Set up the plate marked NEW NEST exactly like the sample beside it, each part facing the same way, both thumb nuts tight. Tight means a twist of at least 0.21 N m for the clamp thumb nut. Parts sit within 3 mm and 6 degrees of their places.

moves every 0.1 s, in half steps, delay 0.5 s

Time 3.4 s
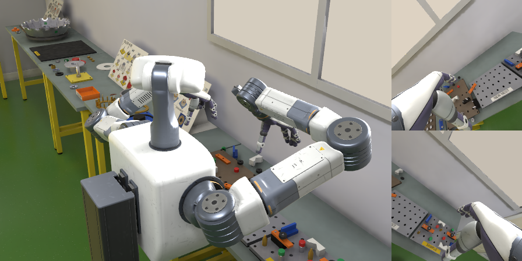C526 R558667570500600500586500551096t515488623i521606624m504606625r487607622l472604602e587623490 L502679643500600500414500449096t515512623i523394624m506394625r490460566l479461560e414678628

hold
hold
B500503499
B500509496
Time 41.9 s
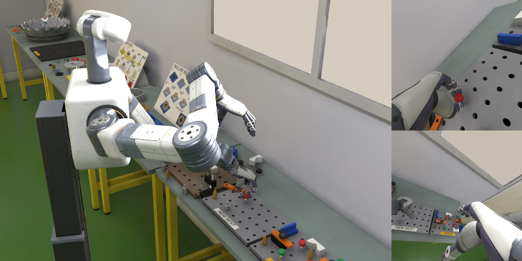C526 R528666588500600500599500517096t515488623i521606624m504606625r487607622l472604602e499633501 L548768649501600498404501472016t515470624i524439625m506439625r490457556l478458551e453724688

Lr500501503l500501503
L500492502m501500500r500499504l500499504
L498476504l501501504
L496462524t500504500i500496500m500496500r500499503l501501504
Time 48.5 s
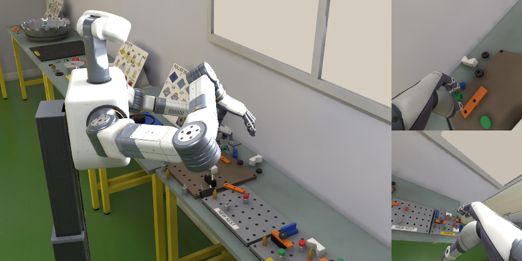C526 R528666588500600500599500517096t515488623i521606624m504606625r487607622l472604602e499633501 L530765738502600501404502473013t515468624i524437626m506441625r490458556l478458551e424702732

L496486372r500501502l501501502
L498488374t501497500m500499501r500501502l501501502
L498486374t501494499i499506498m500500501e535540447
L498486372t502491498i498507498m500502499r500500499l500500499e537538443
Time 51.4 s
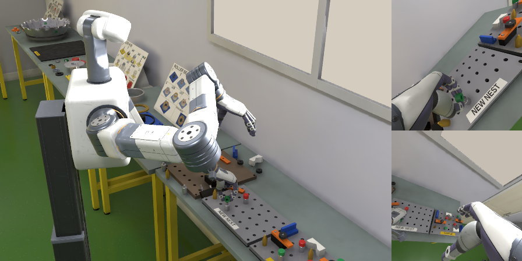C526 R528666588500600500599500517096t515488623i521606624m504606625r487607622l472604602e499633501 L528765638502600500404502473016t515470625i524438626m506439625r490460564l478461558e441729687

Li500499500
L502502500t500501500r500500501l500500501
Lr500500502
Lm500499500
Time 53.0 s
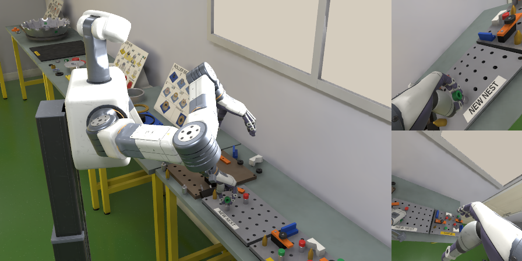C526 R528666588500600500599500517096t515488623i521606624m504606625r487607622l472604602e499633501 L528767638501600499404501473011t515466624i524440625m506440625r490459563l478461557e441730686

Ll500500501
Lr500500501
L500500500498500498500
L500500502490498496500
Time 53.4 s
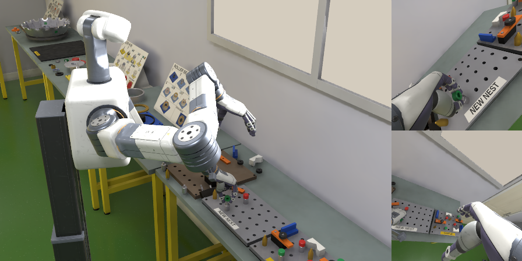C526 R528666588500600500599500517096t515488623i521606624m504606625r487607622l472604602e499633501 L528766638501600499404501473012t515466624i524440625m506440625r490459563l479461557e441730686

L498500502480498494500
L498500504474500493500
L498502504470500491500r500500499
L498502504470500491500
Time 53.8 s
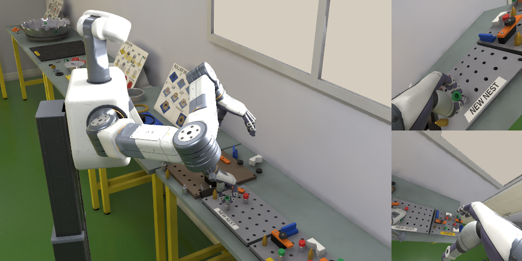C526 R528666588500600500599500517096t515488623i521606624m504606625r487607622l472604602e499633501 L528766638501600499404501473013t515466624i524439625m506439625r490459564l479461558e441730687

L498502504470500491500l500500499e469498529
L500500502470500491500
L500502502472500491500
L498502502470500491500
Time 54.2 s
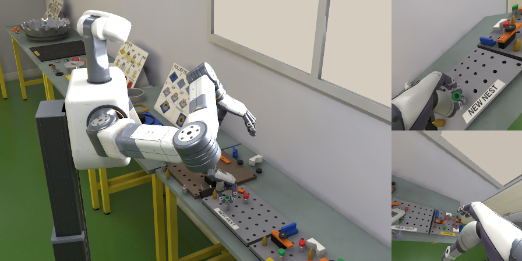C526 R528666588500600500599500517096t515488623i521606624m504606625r487607622l472604602e499633501 L528766638505599486404501472013t515466624i524439625m506439625r490459565l479461558e436730690

L498502504470500491500
L498502504470500491500
L498504504472498491500
L498504502472500491500
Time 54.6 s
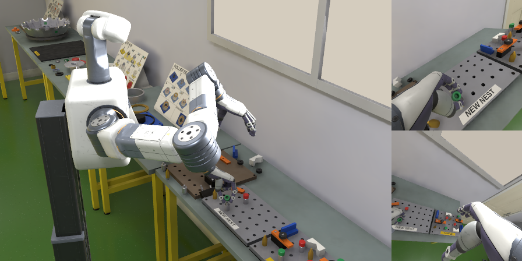C526 R528666588500600500599500517096t515488623i521606624m504606625r487607622l472604602e499633501 L528766638510595470404501472013t515466624i524439625m506439625r490459564l479461558e431730694

L500504500470500491500
L500504502470500491500
L500504502470500491500
L498504502472500491500
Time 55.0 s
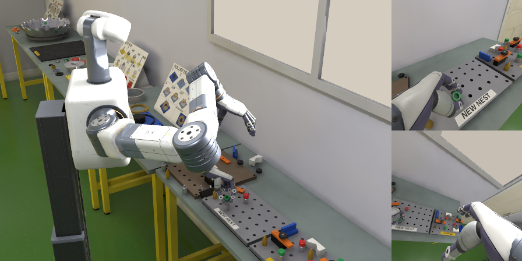C526 R528666588500600500599500517096t515488623i521606624m504606625r487607622l472604602e499633501 L528766637516585450404501472013t515466624i524439625m506439625r490459564l479461558e424729698

L498504502472500491500
hold
L500502502492498498500
L502504498m500501500
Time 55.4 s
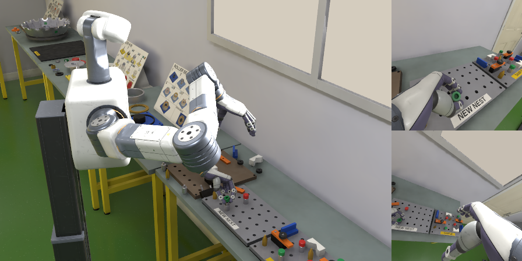C526 R528666588500600500599500517096t515488623i521606624m504606625r487607622l472604602e499633501 L528766637520573435404501471013t515466624i524439625m506439625r490459564l479461558e421728701

L500510498t500499500i500501500
L500512500
L500512500t500501501i500499500m500499500r500500502l500500502
L500512502i500499500
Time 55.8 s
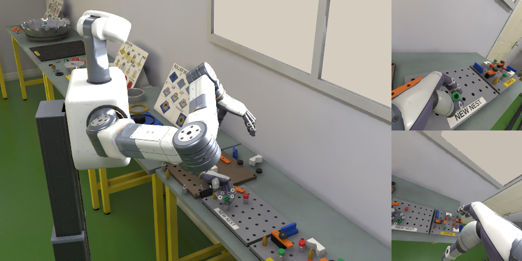C526 R528666588500600500599500517096t515488623i521606624m504606625r487607622l472604602e499633501 L527767637523562425404501471013t515466624i524439625m506439625r490459564l479461558e420727704

L500514500
Lt500501500
L498512500
hold
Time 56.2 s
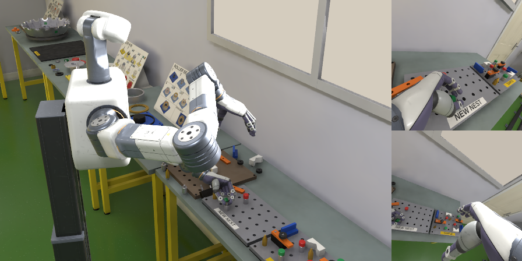C526 R528666588500600500599500517096t515488623i521606624m504606625r487607622l472604602e499633501 L528768637524561425404501470012t515466624i524440625m506439625r490459564l479461558e420727703

hold
Lm500502499
hold
Lm500503499
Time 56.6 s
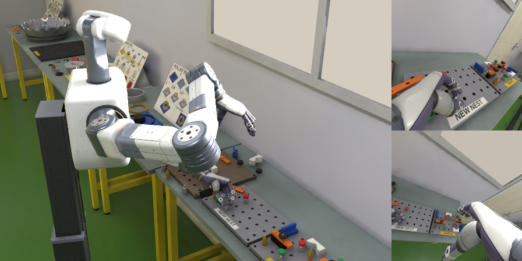C526 R527666588500600500599500517096t515488623i521606624m504606625r487607622l472604602e499633501 L528769637524561425404502470015t515467625i524439625m506436626r490459566l478461559e420727703

hold
L500492500502500500500t500503500i500497500m500499500
L500480500506500502500
L496466504518502504500m500498500e500498504
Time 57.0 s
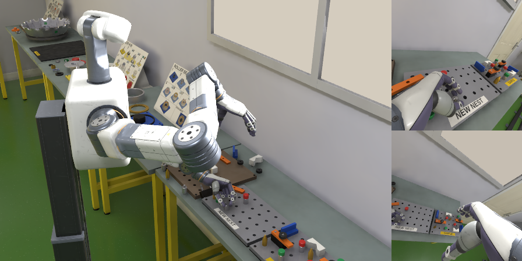C526 R527666588500600500599500517096t515488623i521606624m504606625r487607622l472604602e499633501 L528770637524562425404501470015t515468625i524439625m506437625r490459566l478461559e420727703

L490462516540502511500e506498504
L485468528558502517500t500510500i500490500m500489500
L481476536566500519500
L481486540568500519500
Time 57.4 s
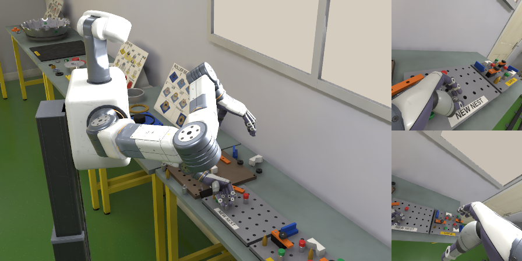C526 R528666588500600500599500517096t515488623i521606624m504606625r487607622l472604602e499633501 L528769637524562425404501471017t515469625i524437625m506437625r490459566l478461559e420727703

L479496540570500519500
L481504538568500519500
L483512528558500517500
L490516516542502513500
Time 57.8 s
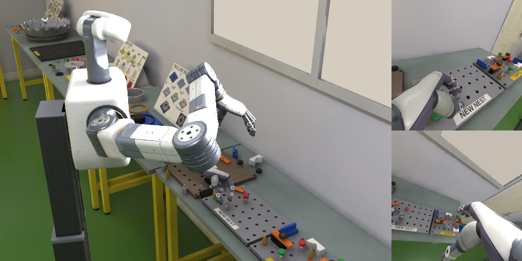C526 R527666588500600500599500517096t515488623i521606624m504606625r487607622l472604602e499633501 L525764641517582445404501472030t515476625i524431625m506430625r490459566l478461559e422727703

L496518506526502509500
L500516502
hold
hold
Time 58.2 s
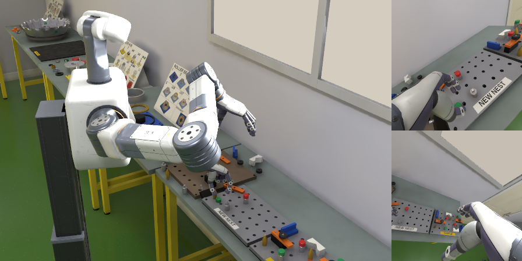C526 R528666588500600500599500517096t515488623i521606624m504606625r487607622l472604602e499633501 L521764650506599485404502472040t515480625i524426625m506426625r490459566l478461559e429727701

L500502500
hold
hold
hold
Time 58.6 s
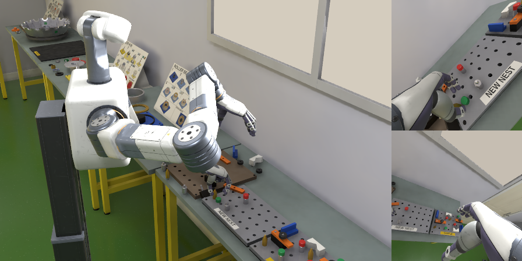C526 R528666588500600500599500517096t515488623i521606624m504606625r487607622l472604602e499633501 L520767652502600500404502473040t515480625i524426625m506426625r490459566l478461559e431728699

L498508500502500500500
L498516500t500496500i500504500m500504500
L498528498t501494499i499502499m500502499e496500500
L500532498500498500500t500495500i500504500m500504500e496500500
L500530500t500495500i500505500m500505500
L500520500t500497499i500502500m500502500
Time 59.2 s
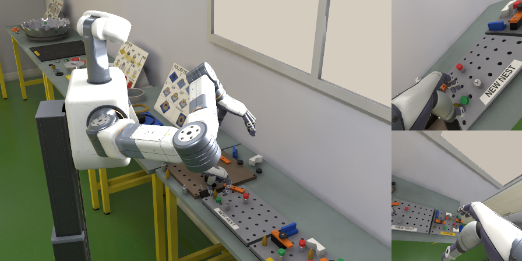C526 R528666588500600500599500517096t515488623i521606624m504606625r487607622l472604602e499633501 L520767652502600500404502473040t515480625i524426625m506426625r490459566l478461559e431728699

L500512500t500497500i500503500m500504500
L500506500t500497500i500504500m500505500
hold
Lt500497500i500504500m500505500
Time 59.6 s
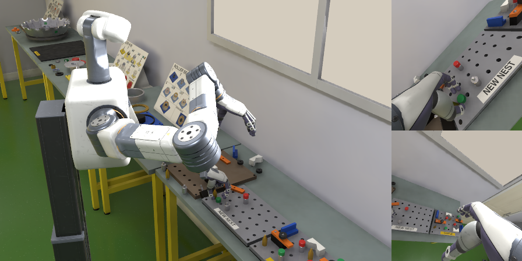C526 R528666588500600500599500517096t515488623i521606624m504606625r487607622l472604602e499633501 L520772652501600501404502472031t515475624i524430625m506429625r490459566l478461559e431728698

Lt500499500i499500500m500501500
Lt500493498i499502499m500503498r500500499l501500499
Lt500491497i499503499m500503498r500500497l501500497
Lt500495499i500502500m500502500
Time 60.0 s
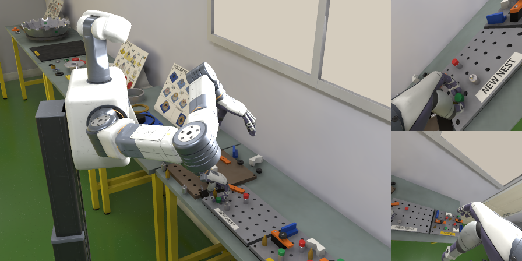C526 R528666588500600500599500517096t515488623i521606624m504606625r487607622l472604602e499633501 L520775652501600501404502472021t515471624i524435625m506435625r490459566l478461559e431728698

Lt500496499i500503500m500502500r499500497l500500497
Lt500494499i500504499m500504499r499500497l500500498
Lt501493498l500500498
Lt501491498i499505498m500505498r500499497l501499498
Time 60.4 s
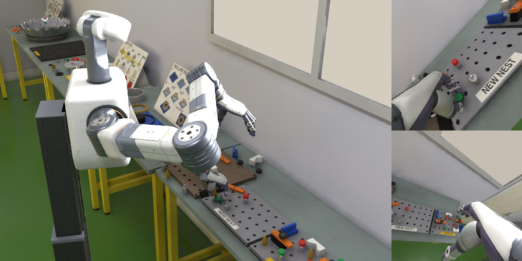C526 R528666588500600500599500517096t515488623i521606624m504606625r487607622l472604602e499633501 L520775652501600501404502472017t515469624i523436625m506437625r490459565l479461559e431728698

Li499505499l501499498
L500494500r500499497l500499498
L500484500t501490498l500500498
L504470492t501490497r500499498l500499498
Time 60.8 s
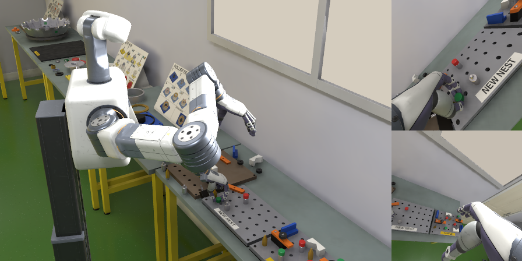C526 R528666588500600500599500517096t515488623i521606624m504606625r487607622l472604602e499633501 L520775652501600501404502472016t515469624i524437625m506438625r490460561l479461555e431728698

L512458480i499506498
L521452464
L527454455
L529464449m499505498r500499499
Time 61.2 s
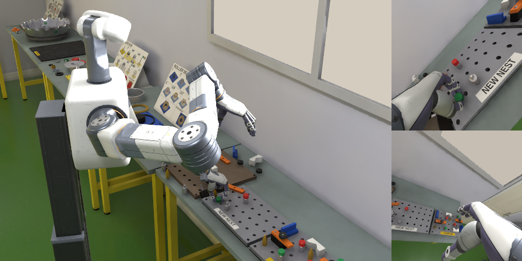C526 R528666588500600500599500517096t515488623i521606624m504606625r487607622l472604602e499633501 L520774652501600501404502472016t515468624i523437625m507438625r490459558l479459553e431728698

L531474447t501489497
L525488454
L515504472
L504512490
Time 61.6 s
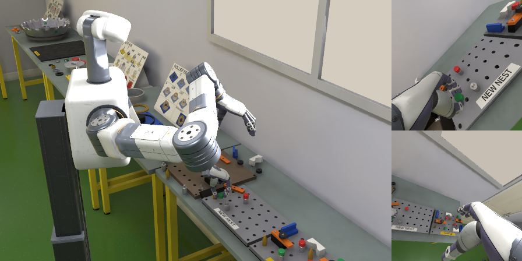C526 R528666588500600500599500517096t515488623i521606624m504606625r487607622l472604602e499633501 L523765646502600501404502472015t515468624i523437625m507438625r490458557l478458551e436729694

L500510500
L500504502
hold
hold
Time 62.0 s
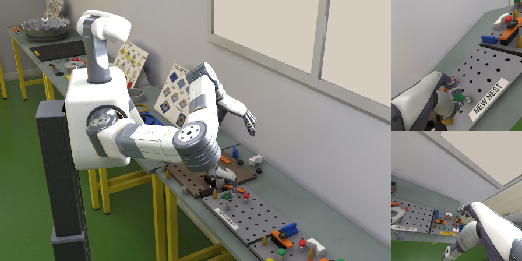C526 R528666588500600500599500517096t515488623i521606624m504606625r487607622l472604602e500633501 L528762638501600501404501472015t515468624i523437625m506438625r490457556l478458551e442729686

hold
L498506500500500498500
L496510500498502496500
L496514500e494500510
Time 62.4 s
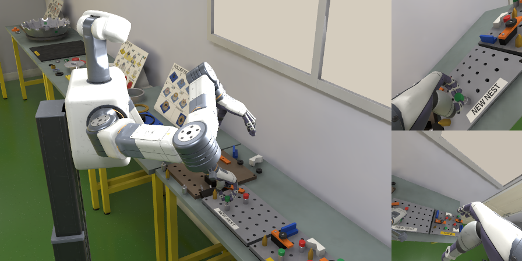C526 R528666588500600500599500517096t515488623i521606624m504606625r487607622l472604602e499633501 L528764638501600501404502472015t515468624i523437625m506439625r490457556l478458551e442729686

L498512500
L502514500
L502514500
L500512500
L498510500
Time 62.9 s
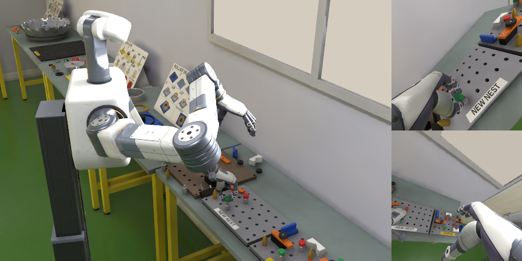C526 R528666588500600500599500517096t515488623i521606624m504606625r487607622l472604602e499633501 L528765638503600501404503472015t515468624i523437625m506439625r490457556l478458551e441730686

hold
L500504500
hold
hold
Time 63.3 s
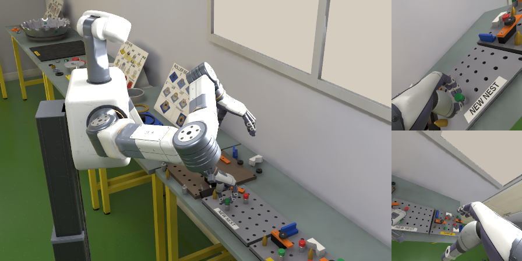C526 R528666588500600500599500517096t515488623i521606624m504606625r487607622l472604602e499633501 L528767638503600500404503473015t515468624i523437625m506439625r490457556l478458551e441730687

hold
L500500500t500495498i500503499m500502499
Lt501500500i500500501m500501500
Lt500502500i500498500m500498500
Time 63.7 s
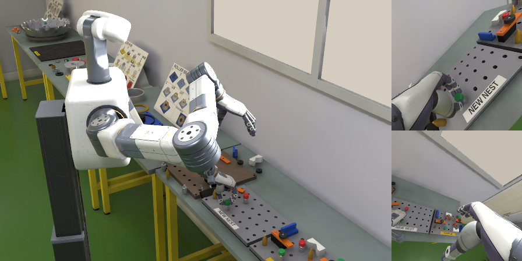C526 R528666588500600500599500517096t515488623i521606624m504606625r487607622l472604602e499633501 L528768638503600500404503473015t515468624i523437625m506438625r490457556l478458551e440730687

L500500500t500504500i500496500m500496500
Lt500506500i500494499m500493500r500501502l500501501
Lt500506500i500495500m500493500r500503503l501503503
Lm500496500r500502506l500502505
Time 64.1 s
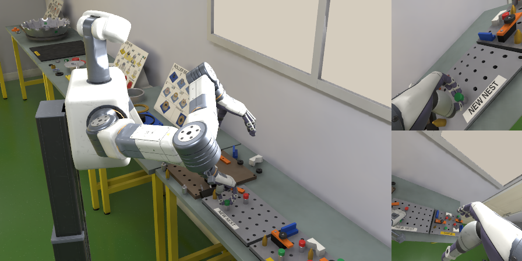C526 R528666588500600500599500517096t515488623i521606624m504606625r487607622l472604602e499633501 L528768638503600500404503473016t515468624i523437625m506438625r490457556l478458551e440730687

L500492500500498500500r500501504
L498478502500494500500
L486464514500486500500t500502500i500498500m501498500r500500502l501500502
L465458533500476500500
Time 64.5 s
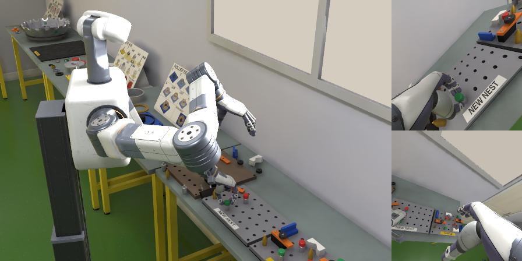C526 R528666588500600500599500517096t515488623i521606624m504606625r487607622l472604602e499633501 L528768638503600500404503473024t515472624i523433625m506434625r490457556l478459551e440730687

L445462553500468500500r500500502l500500502
L435472563500462500500r500500502l500500502e450506521
L431484569502460500500r500500502e446504523
L431492571502460500500r500500502
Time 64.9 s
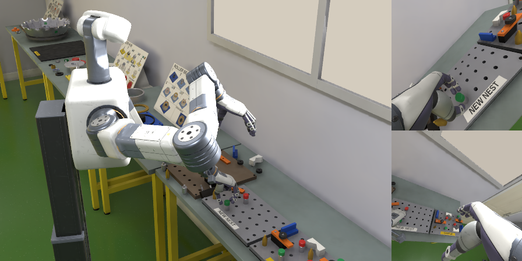C526 R528666588500600500599500517096t515488623i521606624m504606625r487607622l472604602e499633501 L527766638503600500404503471031t515476624i523430625m506430625r490460562l478461556e440730687

L429496573502460502500
L431496573500460502500
L429496573500460500500
L429498573502460500500e440494521
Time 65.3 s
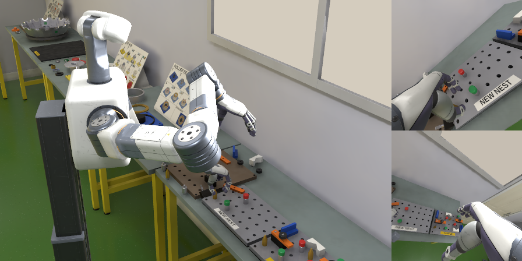C526 R528666588500600500599500517096t515488623i521606624m504606625r487607622l472604602e499633501 L517759648504600500413503451035t515478624i523428625m507428625r490460564l479461559e431731690

L429498571502458502500e440492521
L431498571502458502500e442490519
L431498571500460500500e440488517
L429498573502460500500
